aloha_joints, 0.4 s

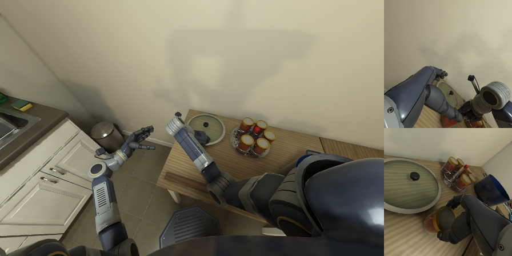R joints -27 27 1 76 -37 -115 102, 465 -138 115, 0 2 -100, 3 -100 -2, 63, tips 16 8 124, 24 86 125, 6 87 125, -10 43 56, -22 41 51. L joints 9 2 8 90 86 -68 0, 480 92 235, 4 -100 -7, -100 -4 0, 96, tips 15 12 123, 21 -106 124, 4 -106 125, -12 -107 122, -27 -102 104. Torso joints 689. Base. Camera 107 -17 743, 60 -14 -79, -23 -97 0
[0.158, 0.030, 0.143, 1.565, 1.496, -1.189, 0.007, 1.00, 0.015, 0.012, 0.123, 0.021, -0.106, 0.124, 0.004, -0.106, 0.125, -0.012, -0.107, 0.122, -0.027, -0.102, 0.104, -0.476, 0.479, 0.018, 1.334, -0.645, -2.013, 1.782, 0.66, 0.016, 0.008, 0.124, 0.024, 0.086, 0.125, 0.006, 0.087, 0.125, -0.010, 0.043, 0.056, -0.022, 0.041, 0.051, 0.689, 0.000, 0.000, 0.000]

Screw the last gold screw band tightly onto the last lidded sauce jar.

[0.157, 0.029, 0.142, 1.569, 1.495, -1.189, 0.009, 1.00, 0.016, 0.013, 0.123, 0.021, -0.107, 0.124, 0.004, -0.106, 0.125, -0.012, -0.107, 0.122, -0.028, -0.106, 0.101, -0.570, 0.452, 0.132, 1.491, -0.741, -1.972, 1.496, 0.50, 0.019, 0.045, 0.116, 0.022, 0.067, 0.123, 0.006, 0.070, 0.122, -0.010, 0.043, 0.056, -0.021, 0.041, 0.052, 0.689, 0.000, 0.000, 0.000]
